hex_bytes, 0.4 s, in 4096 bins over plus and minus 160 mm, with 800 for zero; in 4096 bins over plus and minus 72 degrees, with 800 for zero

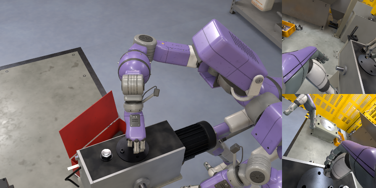R 32 1002 740, -1 100 0, 9 0 -100, 7, tips 15 36 124, 24 59 125, 6 57 125, -10 43 56. L 223 1014 627, -38 66 64, 68 -27 68, 96, tips 15 12 123, 21 -106 124, 4 -106 125, -13 -107 122. Camera 1690, 3 71 70, 100 -4 0

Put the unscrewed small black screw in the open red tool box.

6C35FE7237C17AF98EFFF8008008008008008008008008008008008008008007FF800800800000800800800800800800800800800800800800
